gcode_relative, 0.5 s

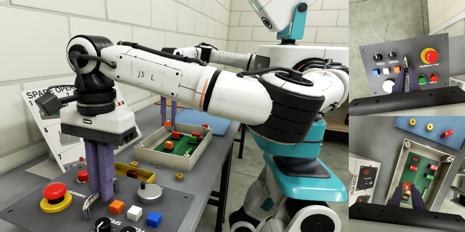R 462 -47 106, -1 0 -100, -100 9 1, 27. L 516 460 127, 0 0 -100, 97 -26 0, 12. Base. Camera 336 829 407, 11 -95 -30, -99 -13 3

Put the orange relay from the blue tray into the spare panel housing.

T1 G91 G1 X1.1 Y89.1 Z-22.5 A0.0 B-0.1 C-9.2 S0.2
T2 G91 G1 X0.0 Y0.0 Z0.0 A0.0 B0.0 C0.0 S0.0
